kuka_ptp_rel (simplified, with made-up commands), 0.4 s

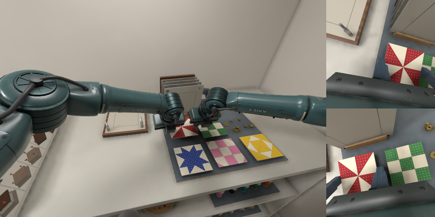R joints 82 55 -95 104 -118 63 -121, 533 -251 55, 42 3 -91, -2 -100 -4, 0. L joints 97 -12 -118 68 -99 59 87, 534 -119 54, 42 -4 -90, 0 -100 4, 0. Torso joints 336. Base. Head -12 38. Camera 114 -17 497, 77 -16 -61, -20 -98 0

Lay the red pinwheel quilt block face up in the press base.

R: PTP_REL {A1 0.97, A2 -0.67, A3 0.55, A4 0.73, A5 0.59, A6 1.64, A7 0.75}
R: GRIP(0.5)
L: PTP_REL {A1 1.37, A2 1.54, A3 0.54, A4 2.14, A5 0.29, A6 0.43, A7 0.12}
